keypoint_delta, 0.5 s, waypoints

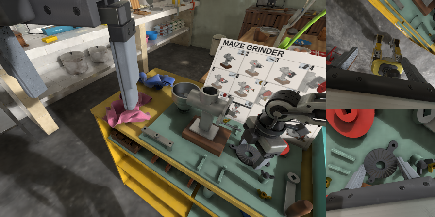R 284 446 273, 0 100 0, 11 0 -99, 77. L -95 102 143, 0 100 0, 98 0 -18, 110. Base. Camera 470, 0 67 74, 100 0 0

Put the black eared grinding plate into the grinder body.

R507477500487497492491500512 L500500500 B500500500
